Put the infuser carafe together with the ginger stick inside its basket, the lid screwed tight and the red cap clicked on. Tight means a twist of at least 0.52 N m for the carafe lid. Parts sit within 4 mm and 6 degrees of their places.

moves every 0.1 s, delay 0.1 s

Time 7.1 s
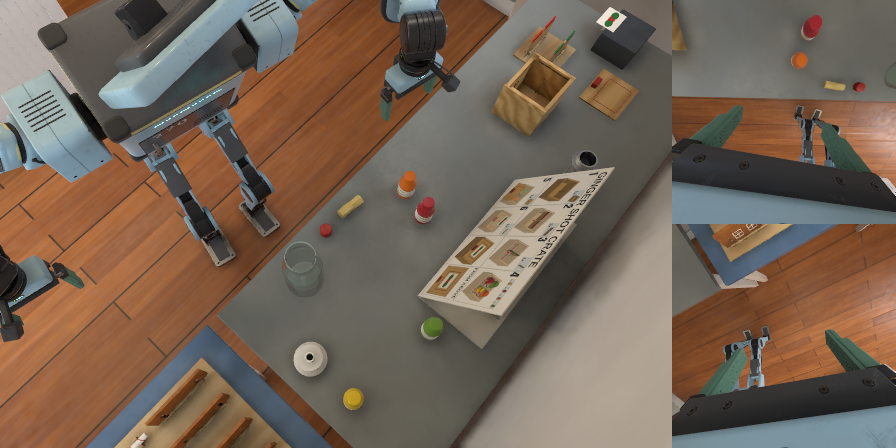C569 R371733298500600500419500441110e307694338 L542738409500600500419500441110e524688484

hold
R500501500 L500501500
Re499498500 Le501497500
R500501500e499494500 L500501500e501494500
Re498491500 L500501500e501491500
R500502500e498490499 L500502500e501489500
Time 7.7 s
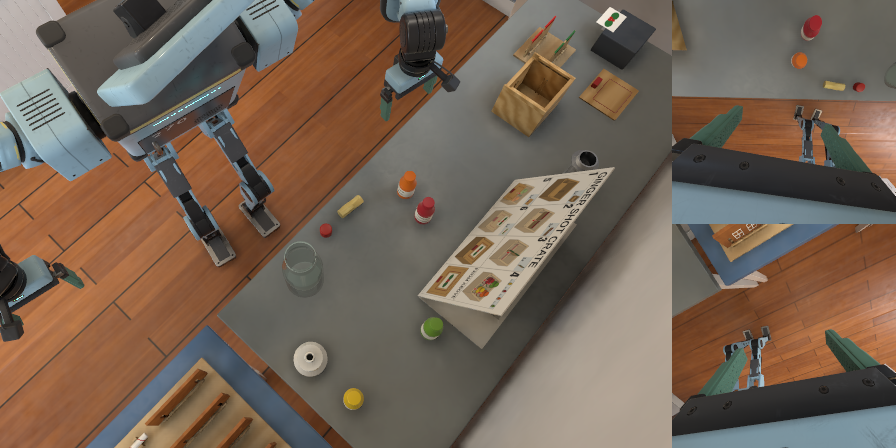C569 R371733298500600500419500441110e307693338 L542738409500600500419500441110e524687484

Re498487499 Le501486500
Re498485499 Le501484499
Re499482500 L500502500e501483499
Re499481500 Le501482498
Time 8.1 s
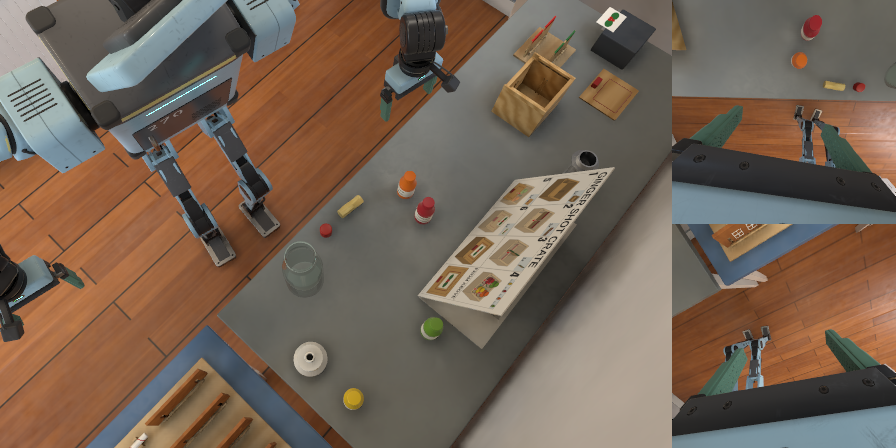C569 R371733298500600500419500441110e305685338 L542738409500600500419500441110e524679484

Re500479500 Le500480497
Re501479501 Le499480497
Re502479501 L501500500e499482496
Re502481501 Le498484496
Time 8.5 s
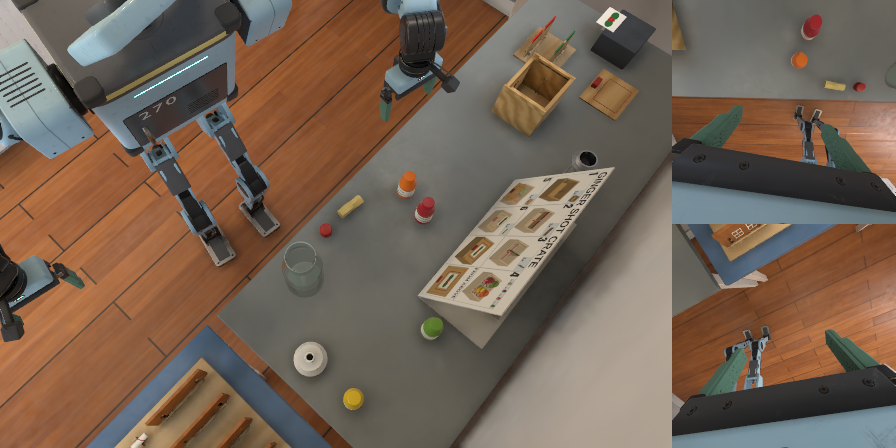C569 R371733298500600500419500441110e305678338 L542738409500600500419500441110e524672483

R500499500e502484502 L500499500e498486497
Re502488501 Le498490498
R500498500e501491501 L500498500e498492499
Re500494501 Le498495500
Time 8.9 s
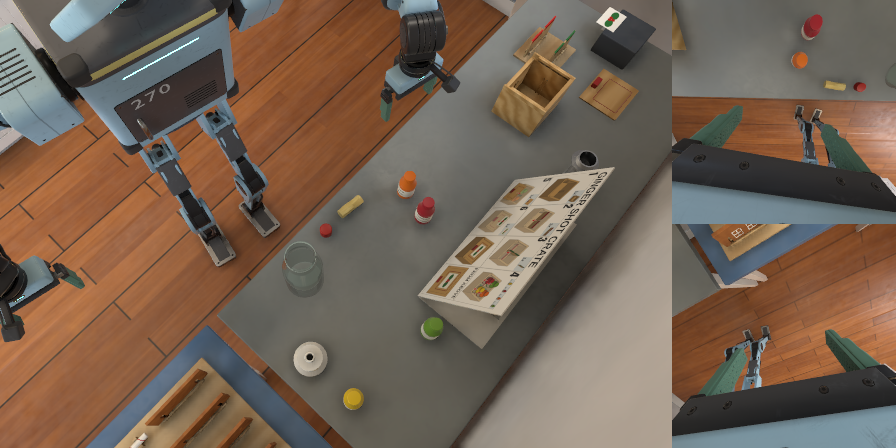C569 R371733298500600500419500441110e306671339 L542738409500600501419500441110e523666481

hold
hold
hold
hold
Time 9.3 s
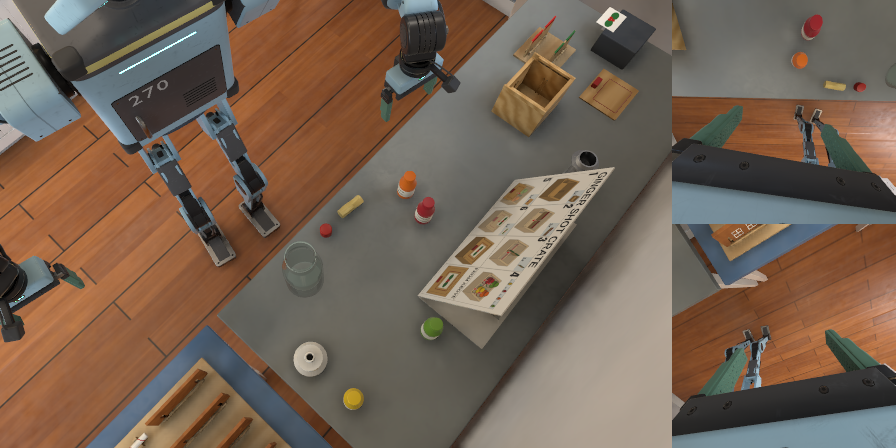C569 R371733298500600500419500441110e307669339 L542738409500600501419500441110e523665481

hold
hold
L501499501
L503497503
L507495505499500499500
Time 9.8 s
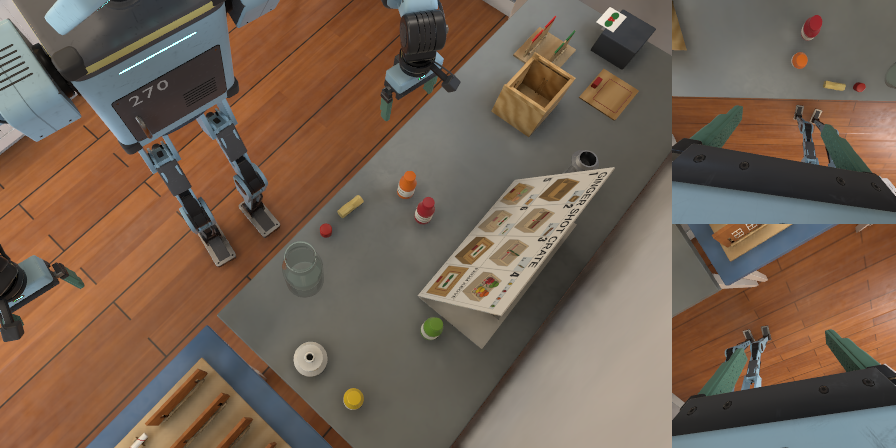C569 R371733298500600500419500441110e306669339 L542738409500600500419500441110e523665481

L510494508499500498500
L512493511499500498500e498499509
L515492513499500498500e497499513
L517490515499500498500e497500514
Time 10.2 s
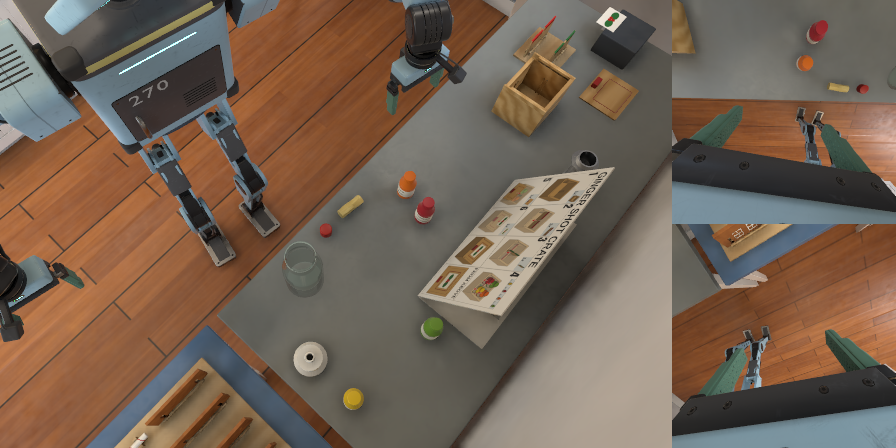C569 R371733298500600500419500441110e306669339 L546736412502600499419501441110e523665485

L519490519499500497500e496500517
L521489522498501497500e496502520
L521489524498501497500e496503521
L522490526e496505521
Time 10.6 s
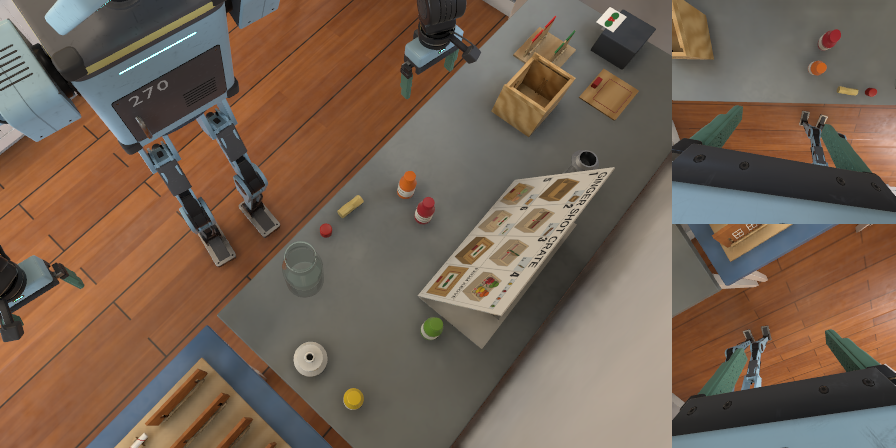C569 R371733298500600500419500441110e306669339 L554731420506600497419503442110e521665492

L522490528499501498500e496506521
L521493530498501498500e496509523
L521494532498502498500e495511525
L519497533498503498500e496513523
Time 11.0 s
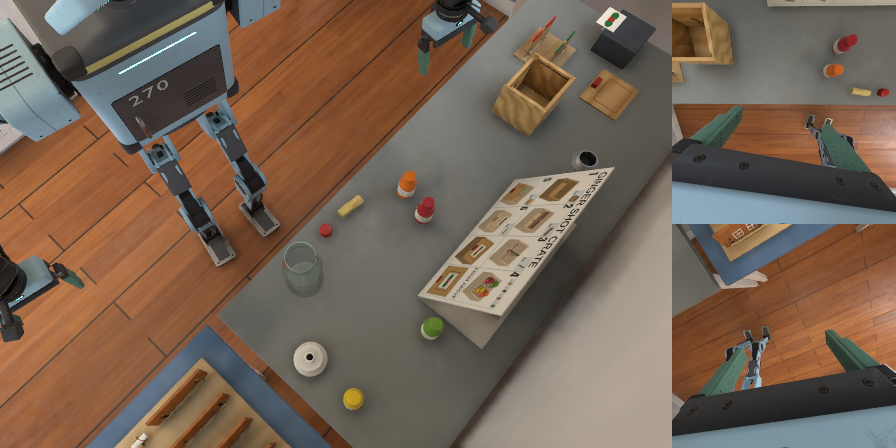C569 R371733298500600500419500441110e306669339 L564727432509599494418503443110e520669502

L518499532498503499500e496514522
L517502532498503500500
L515505531498504500500
L513509529499505500500
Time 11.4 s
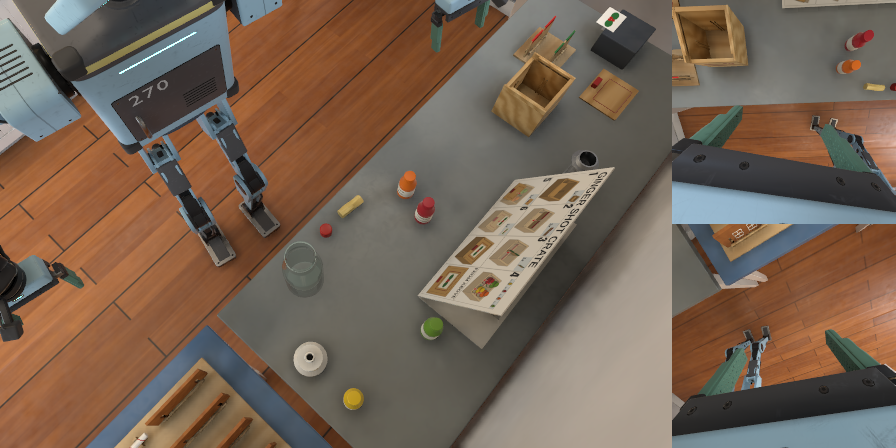C569 R371733298500600500419500441110e306669339 L572727446510599489416502446110e518676512

R500500500 L512511526499506501500
L510514523498508502500e501522511
L509516519498509502500e502527510
L507518514498510502500e504528506
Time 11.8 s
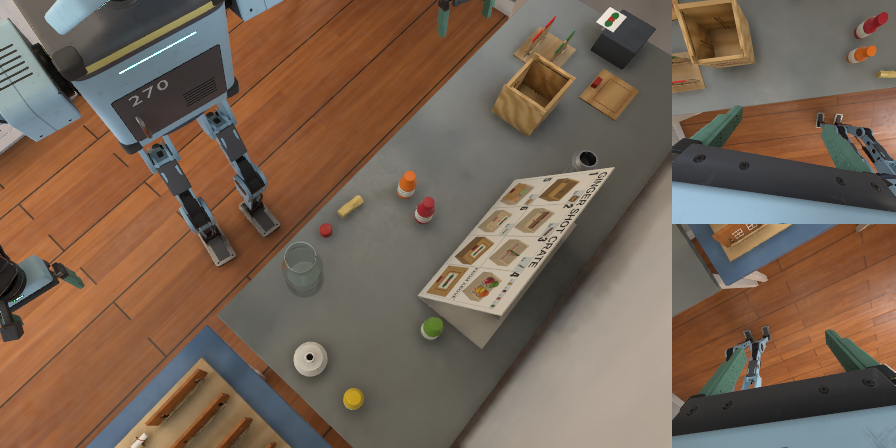C569 R371733298500600500419500441110e306669339 L577732458507599486411499455110e518685519

L506519509498511502500e504526503
L504520504498511502500e505526500
L503520500499512501500e506525497
L504517496499513501500e508523493
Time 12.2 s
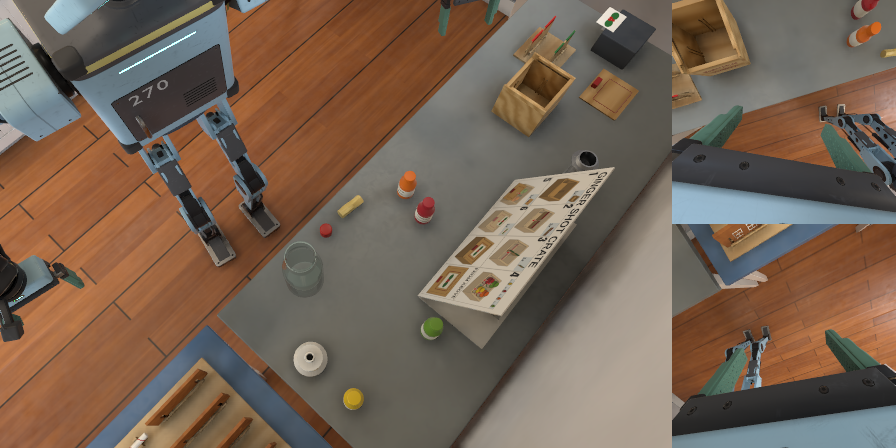C569 R371733298500600500419500441110e306669339 L580740463501598481405495470110e520697520

L503516492499514501500e510520489
L503514489499514501500
L502515486500514501500
L504506484500513500500e509513484
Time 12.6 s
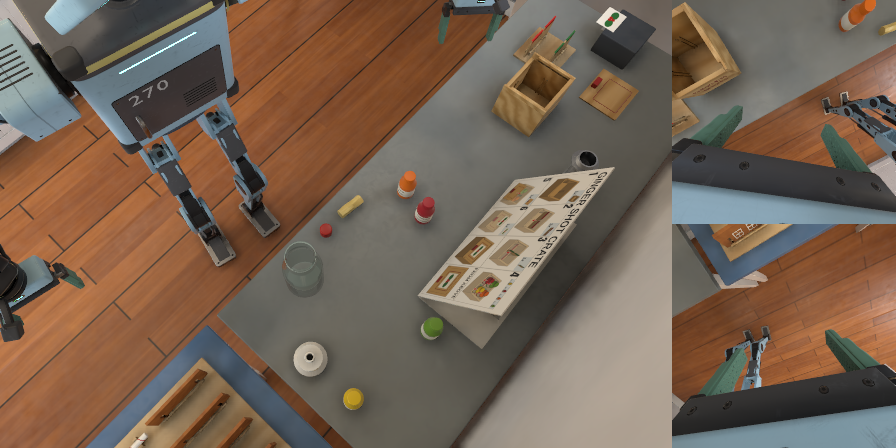C569 R371734298500600500419500441110e307670339 L581748460495598481401493491110e524706516

L503507484501513500500e510508482
L504504482501513499500
L504502482502512499500
L504497483502512498500e508502481
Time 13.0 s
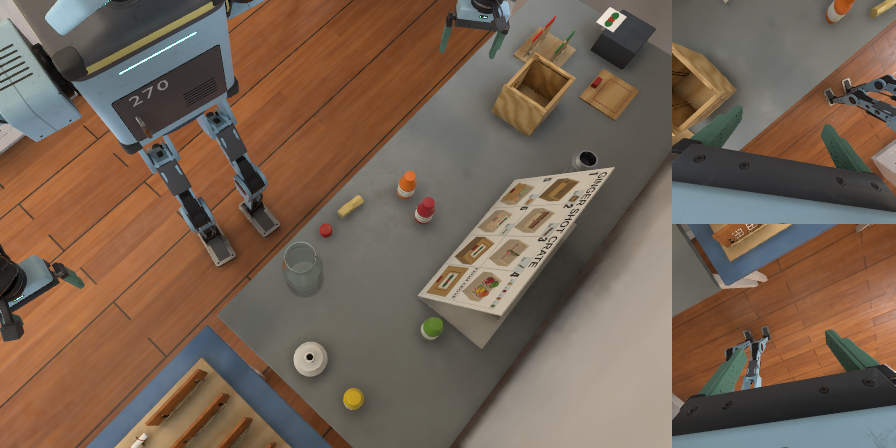C569 R371733298500600500419500441110e306670339 L583750452491598482401493511110e528711508

L504495484502512497500e508496482
L505493485502511497500e507497482
L505493486503511498500e506496482
L505491488503511497500e505494484
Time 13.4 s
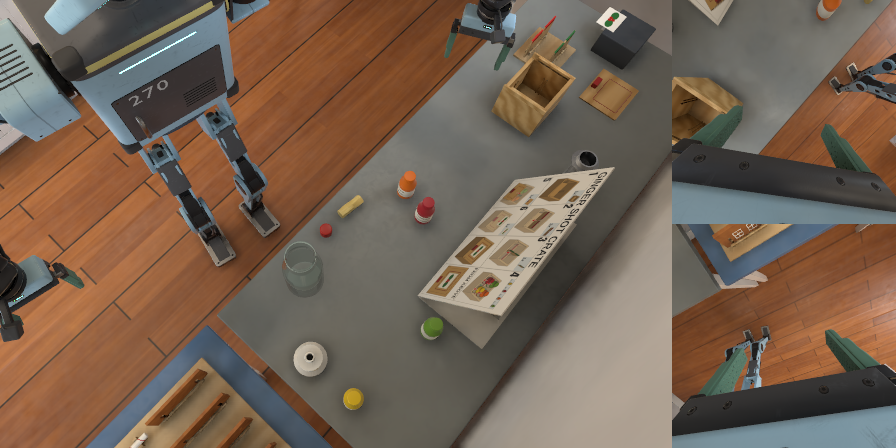C569 R371733298500600500419500441110e306669339 L584748445492599487404496528110e531711500

L505490490503510496500e504493487
L505490492503509497500e503492488
L504490494503508497500e504494488
L504488494503507497500e502493490
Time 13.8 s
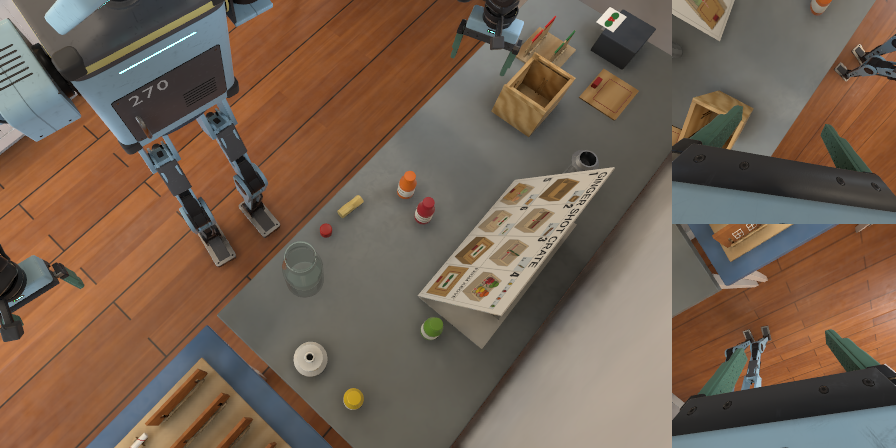C569 R371733298500600500419500441110e306669339 L587744441494600493410498543110e533708493

L504489496503507497500e502492491
L504491497503506498500e501493492
L503492498502504498500
L502493498502504498500
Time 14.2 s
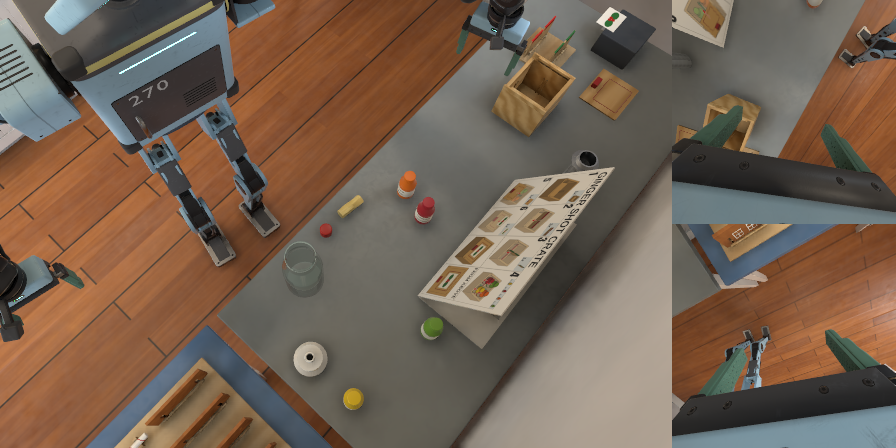C569 R371733298500600500419500441110e306669339 L588740439498600498414500552110e534705489

L502495498502503498500
L502497499501502499500
L501498500
L500499500
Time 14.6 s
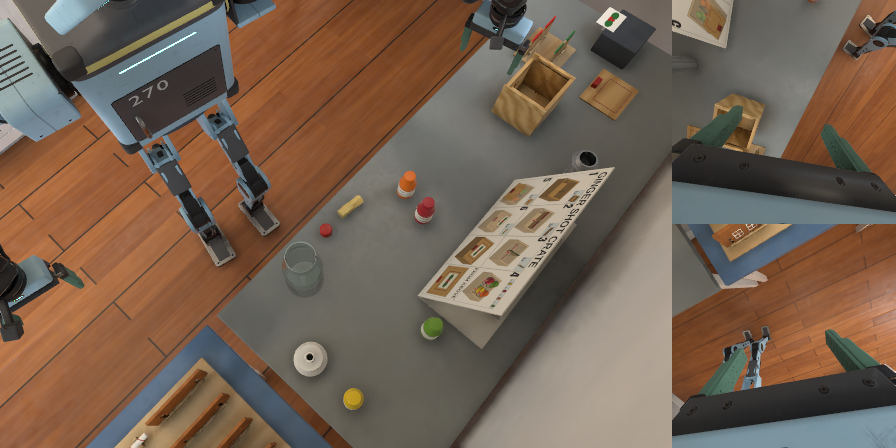C569 R371733298500600500419500441110e306669339 L589737438500600500417500556110e534704488

hold
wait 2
B503503499
B507509497
B512514494
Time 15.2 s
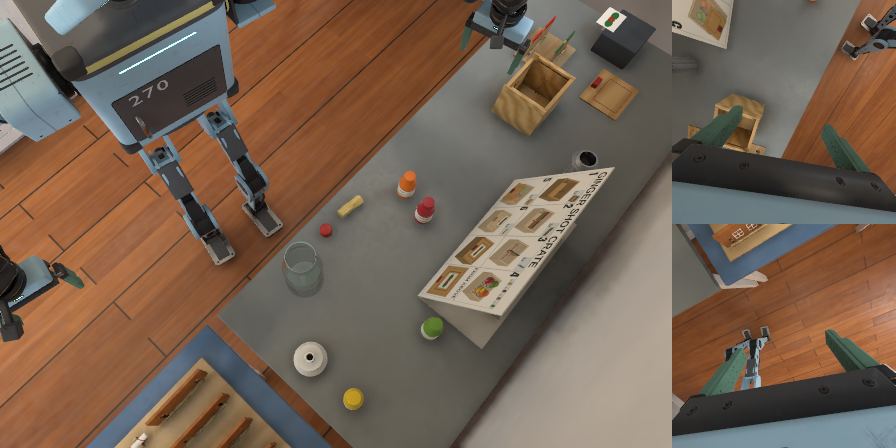C569 R371733298500600500419500441110e307669339 L589737438500600500417500556110e535704487

B517519492
B520523491
B523527490
B526530489
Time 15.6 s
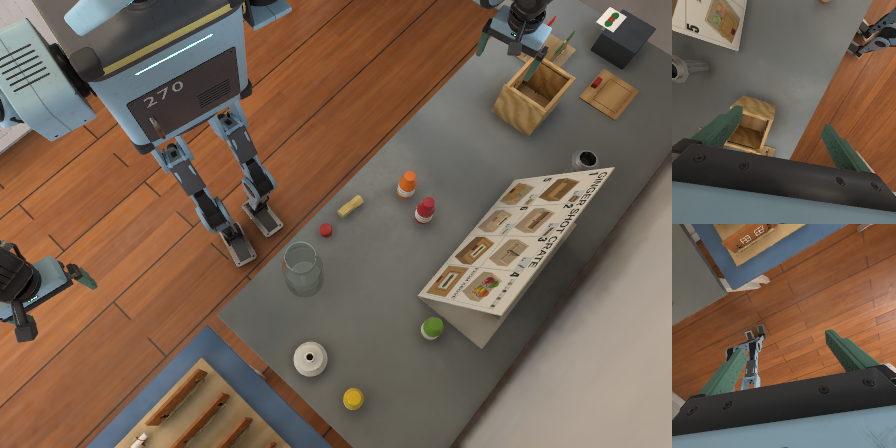C569 R378733298500600500418500443110e315669340 L600737433500600500418500558110e546704483

B529533488
B530535487
B531536486
B531536486
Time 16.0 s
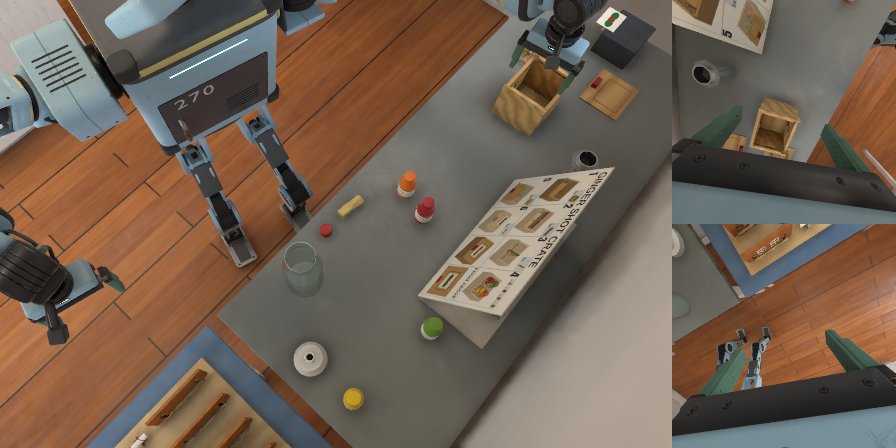C569 R392733297500600500416500446110e330669342 L618737424500600500420500561110e566704476

B531535486
B530534487
B528532488
B525529489
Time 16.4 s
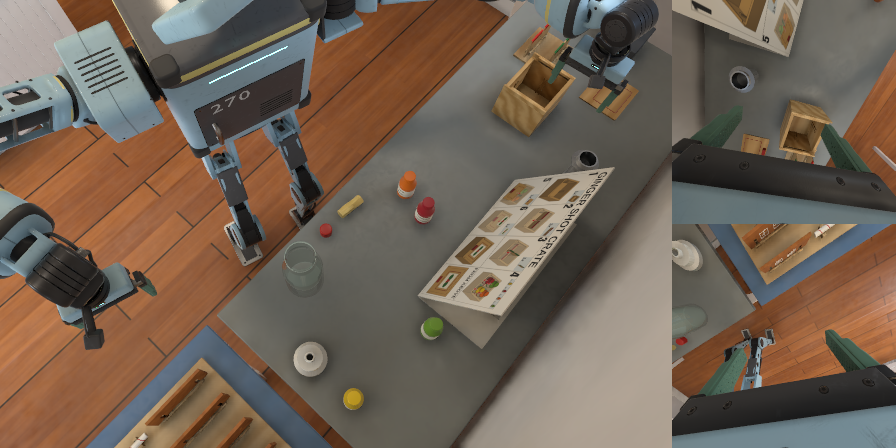C569 R407733295500600500414500450110e346669342 L638737413500600500423500564110e588704467

B522525490
B519522491
B515518493
B511513495
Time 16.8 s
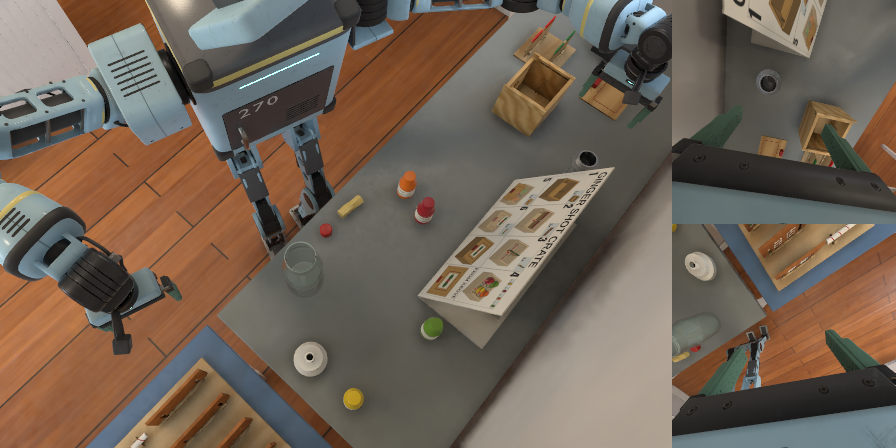C569 R417733293500600500412500453110e358669343 L652737404500600500425500566110e604704460

B506507497
hold
hold
hold
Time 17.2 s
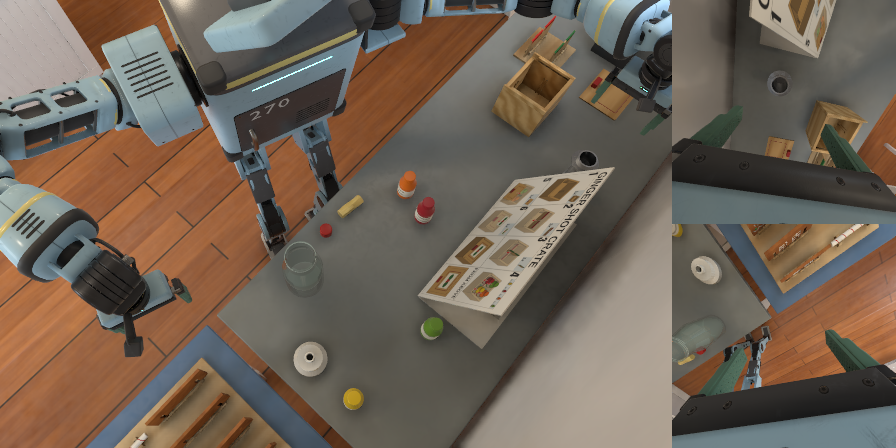C569 R421733293500600500411500453110e362669343 L657737401500600500426500567110e609704457

hold
hold
L500506499500500500497
L499511497500500500490
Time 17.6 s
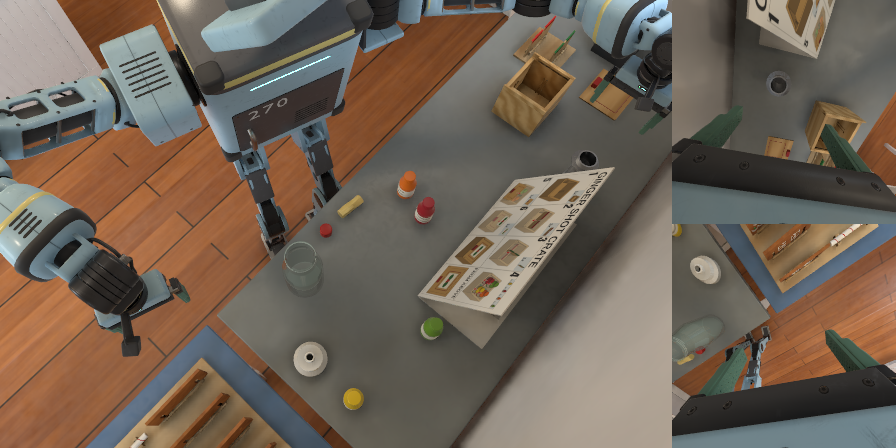C569 R420733293500600500412500453110e362669343 L656737401500600500426500567110e609704457

L500517496
L501523494500500500493
L501526493
L500528493500500500493
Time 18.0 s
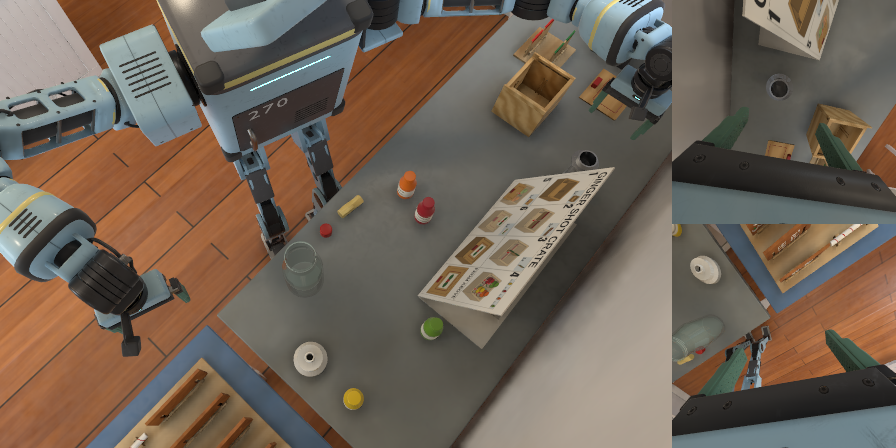C569 R420733293500600500412500453110e362669343 L656744399500600500426500567093e609706457

L499529493
L500528493500499500495
L500528494
L500528495
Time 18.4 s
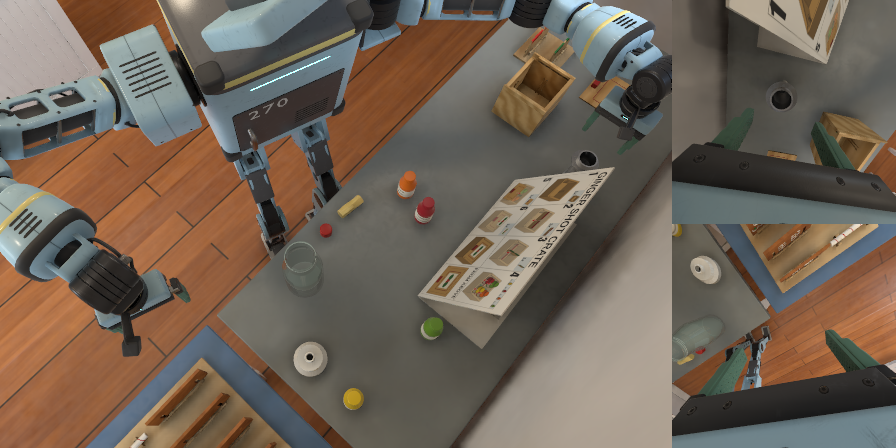C569 R420733293500600500412500453110e362669343 L656757396500600500425500567081e609710456

L500528497
L500529498
L500528499
L500525499
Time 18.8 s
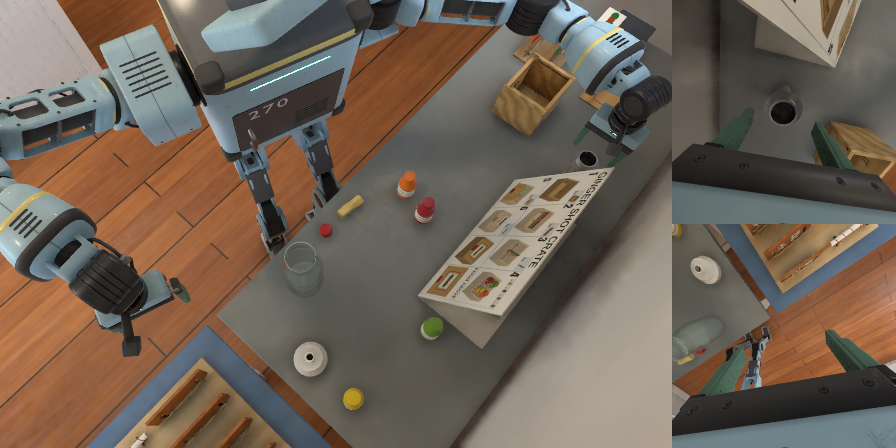C569 R420733293500600500412500453110e362669343 L656769394500600500425500566081e609714455

L500519500e500503498
L499514500
L500507500
hold
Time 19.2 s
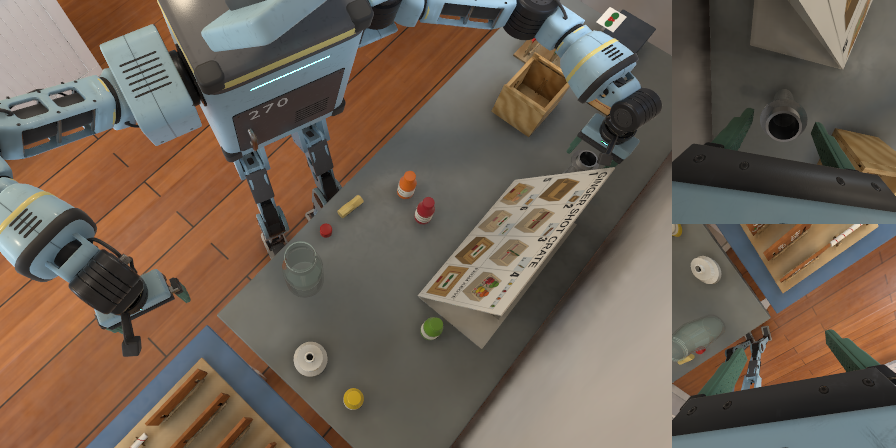C569 R420733293500600500412500453110e362669343 L656778394500600500425500566081e609716454

L500500500
hold
L500500500500500500495
hold
L500501500500500500495
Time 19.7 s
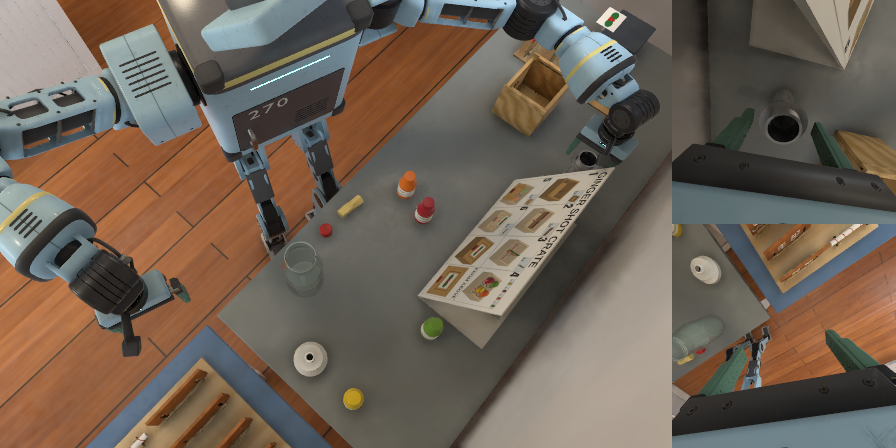C569 R420733293500600500412500453110e362669343 L656779394500600500425500566076e609717454

L500501500500500500495
hold
L500500500500500500495
hold
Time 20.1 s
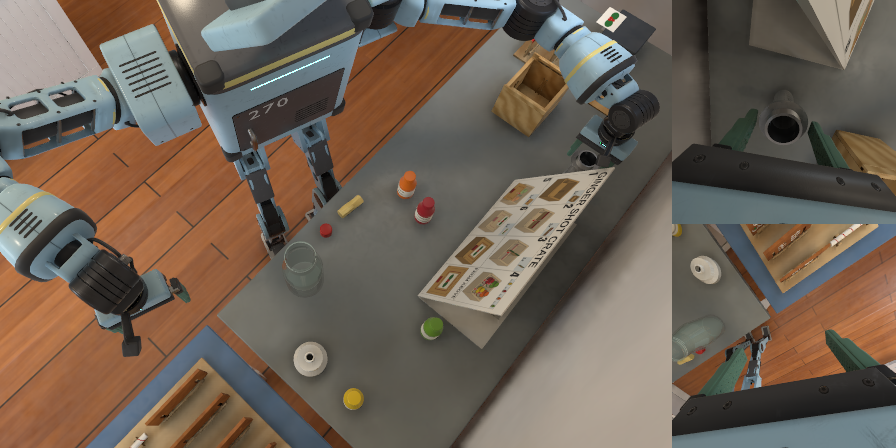C569 R420733293500600500412500453110e362669343 L656779394500600500425500566066e609717454

L500500500500500500495
hold
L500500500500500500495
hold
L500500500500500500495
L500500500500500500514
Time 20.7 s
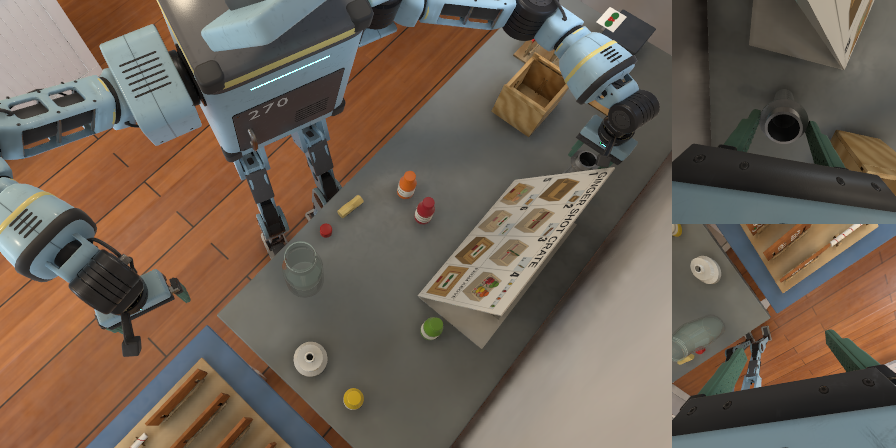C569 R420733293500600500412500453110e362669343 L656779394500600500425500566064e609717454

L500500500500500500508
hold
hold
hold
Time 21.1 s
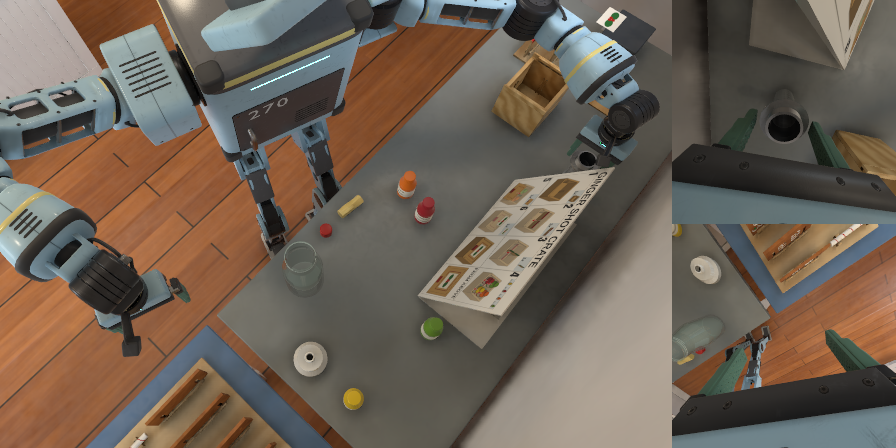C569 R420733293500600500412500453110e362669343 L656779394500600500425500566072e609717454

L500498500
L500496500
hold
L500499501
L500500501500500500495
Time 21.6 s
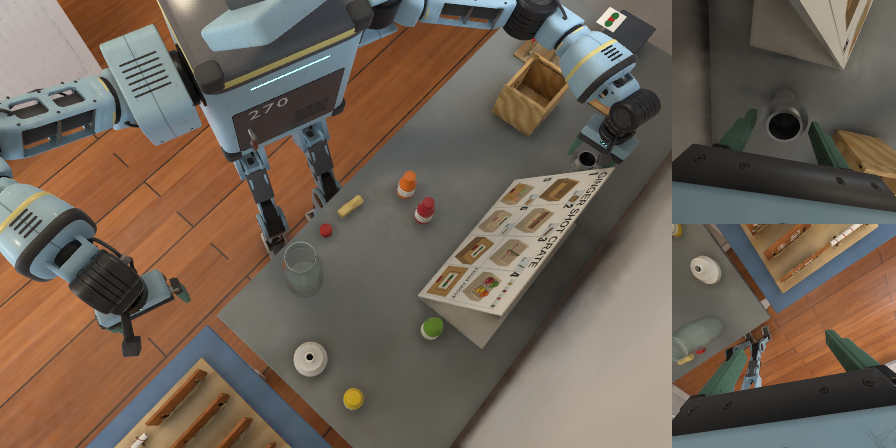C569 R420733293500600500412500453110e362669343 L656778394500600500425500566072e609716454

L500500500
L500500499500500500495
hold
L500500500500500500495
